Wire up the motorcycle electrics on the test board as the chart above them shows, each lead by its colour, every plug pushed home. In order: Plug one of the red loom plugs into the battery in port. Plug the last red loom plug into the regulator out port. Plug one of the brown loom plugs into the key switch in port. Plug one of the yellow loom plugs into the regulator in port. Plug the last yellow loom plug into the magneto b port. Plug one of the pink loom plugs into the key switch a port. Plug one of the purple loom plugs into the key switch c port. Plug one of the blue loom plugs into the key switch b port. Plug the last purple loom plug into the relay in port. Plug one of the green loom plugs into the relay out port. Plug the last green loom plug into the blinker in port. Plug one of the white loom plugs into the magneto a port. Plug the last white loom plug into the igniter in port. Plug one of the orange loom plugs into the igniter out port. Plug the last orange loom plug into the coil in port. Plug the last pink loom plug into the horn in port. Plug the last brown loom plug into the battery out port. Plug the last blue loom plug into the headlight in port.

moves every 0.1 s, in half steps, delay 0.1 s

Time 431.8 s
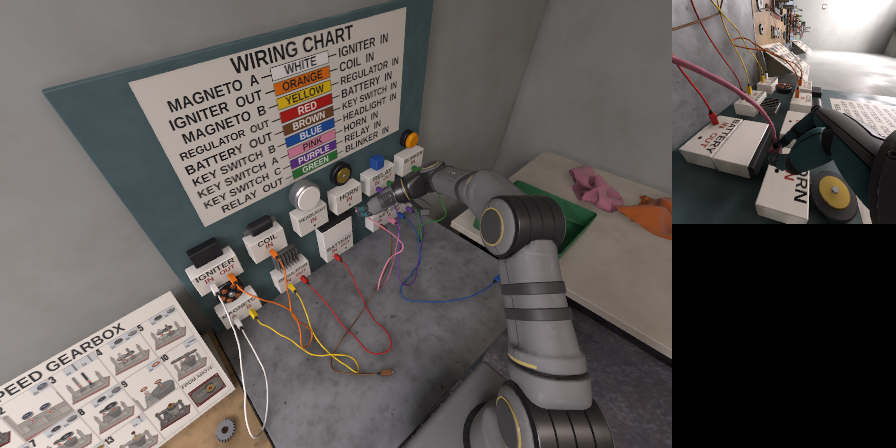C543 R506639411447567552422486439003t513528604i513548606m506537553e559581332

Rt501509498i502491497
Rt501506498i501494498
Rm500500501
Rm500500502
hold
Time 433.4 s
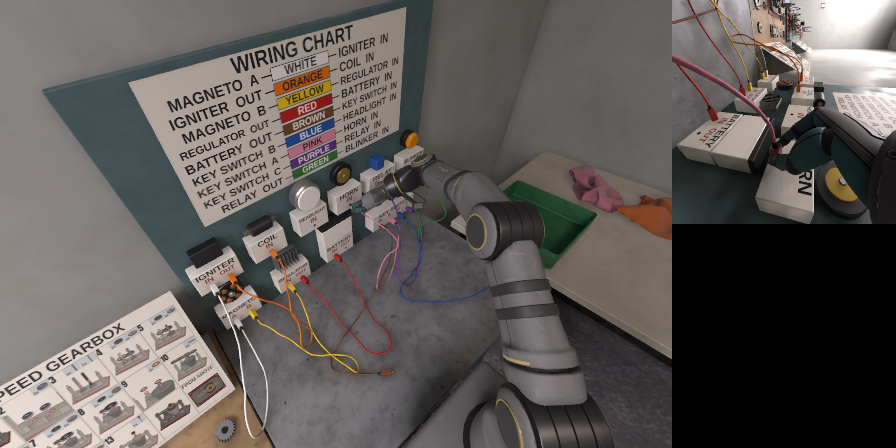C543 R503639415449570549422486439003t513528604i514548606m506538553e556586336

hold
Rt501509497i502490496
hold
hold
Rt500511497
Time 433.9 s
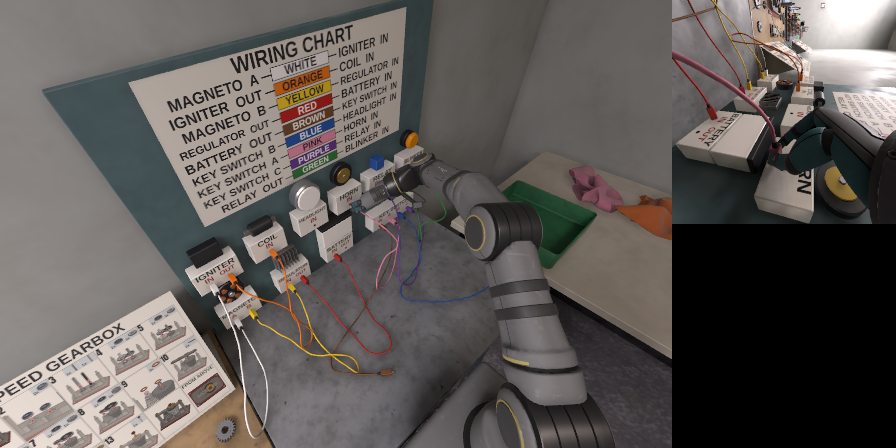C543 R502639416449570549422486439003t513527604i514548606m506537553e556587336

Rt501516495i502486495
R497500503t501520493i503481492
R494500508
R491500511t501518493i503482492
R490500516t501516494i503484493
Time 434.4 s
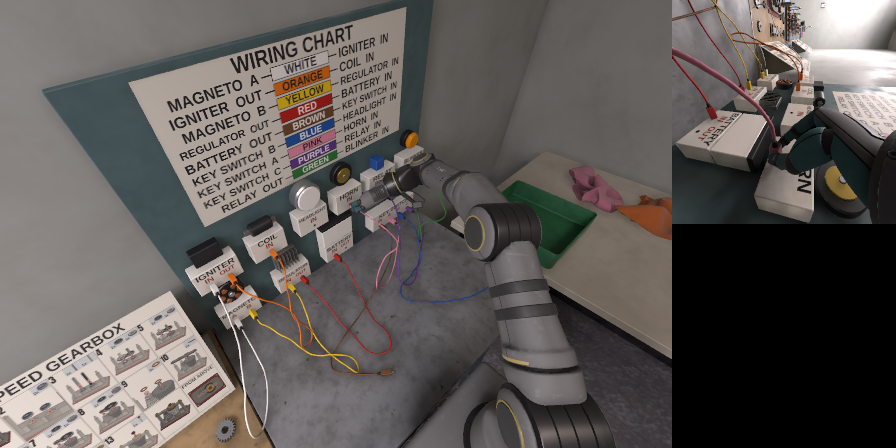C543 R502639416449570549422486439002t513528604i514548606m506537553e556587336

R489500518t500515495i502485494
R487500519t500514495i501486494
R487502517
hold
Rt501514495i501485494
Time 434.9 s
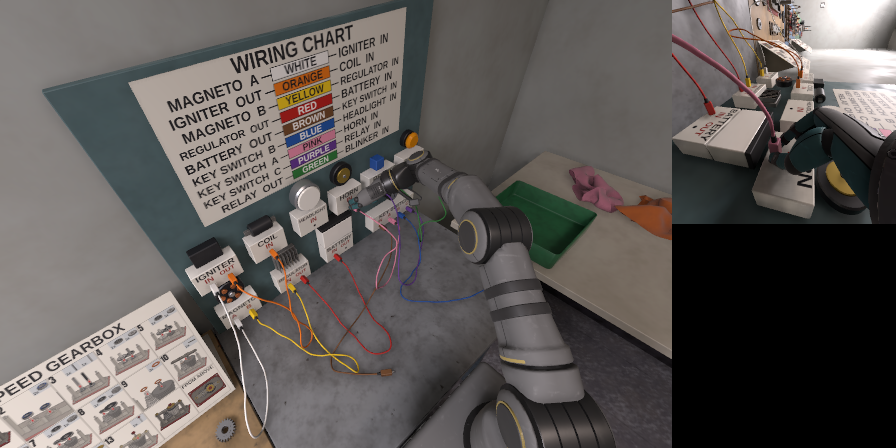C543 R500639418449570549422486439000t513529604i515547605m506537553e555591338

Rt501517494i501482493
Ri502481492
hold
R496502508t501515495i501482493
Rt501513496i503485494
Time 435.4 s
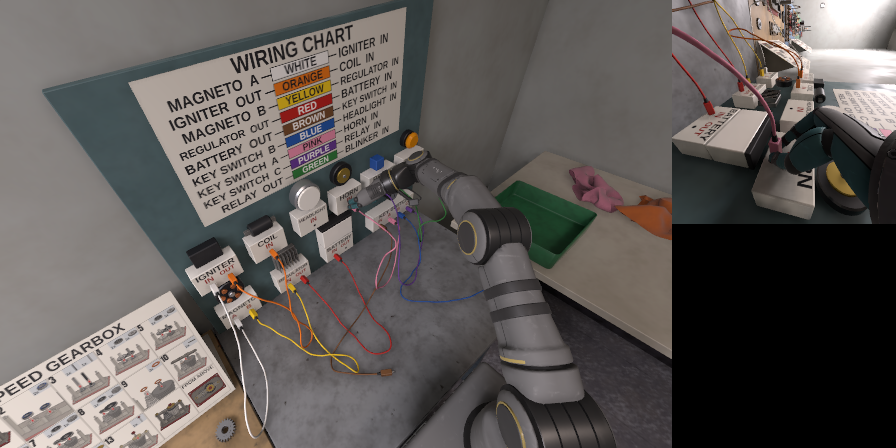C543 R500638418448570549422486439001t513529604i513548606m506537553e555591338

Rt501512496i501486494
Rt500509497i495488495
Rt501507498i498489496
Ri500488496
Rt501509497i500487495
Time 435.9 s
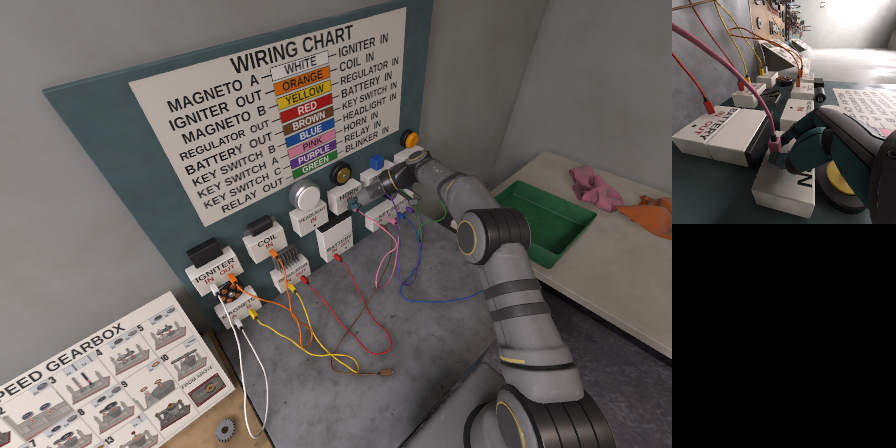C543 R500638419448570549422486439002t513529604i514550606m506537553e554592338

R499502504t501507498i501490497
R504500499t500502499i501497499
R508500493t500499500i501501500
R511502488506502504500t500499500i501501500
R513506483509502508500t500498500i500502500
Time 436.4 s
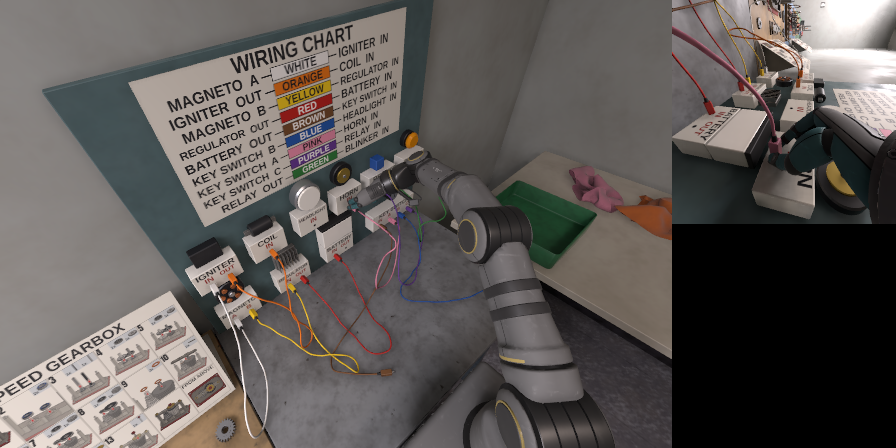C543 R501639418448570549422486439004t513528604i514551606m506537553e555591338

Rt500497500i500502500
Rt500494500i500506499m500500501
Ri499505499m500499505
Rt500497500m500499506
Ri499501500m500499506
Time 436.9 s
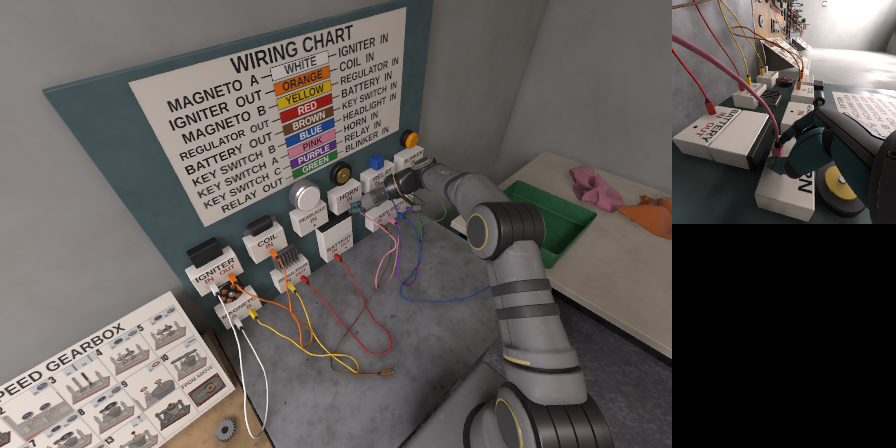C543 R502639416447566552422486439012t513523604i514557605m506537556e557586336

Rm500500505
Rt500505500i500495500
hold
Ri500494500
Rt500503500i500495500
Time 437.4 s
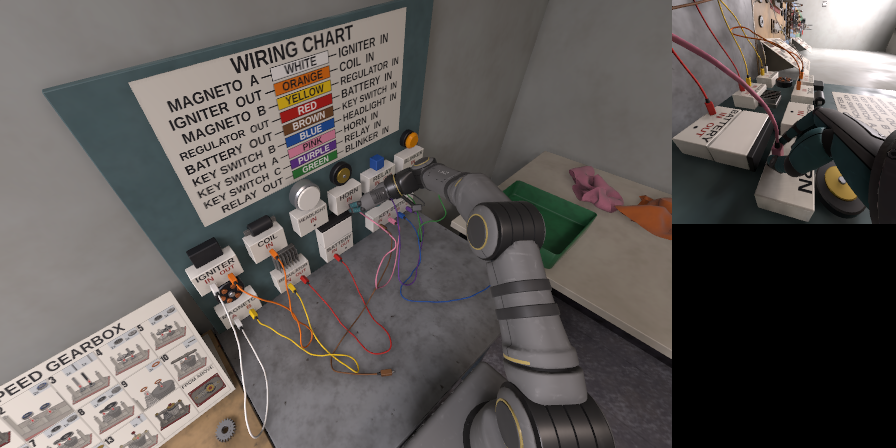C543 R502639416447566552422486439006t513526604i513553605m506536562e557586336

Rt499503500i500495500
Rt500503500i500499499
Rt500503499i501494498
Rt501513495i503484494m500500498
Rt503522490i505475488m500500497
Rt503526488i505472486
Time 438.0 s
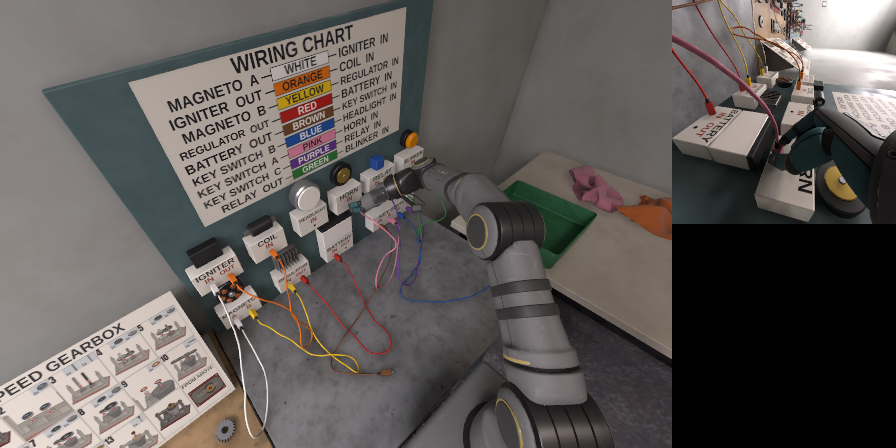C543 R502639416447566552422486439002t513528604i513550605m506537562e557586336

Rt503526488m500500497
Rm500500497
R501500502t503525488i505474486
R497498505t503523490i504477488m500500497
R495498510t503520492i504479490
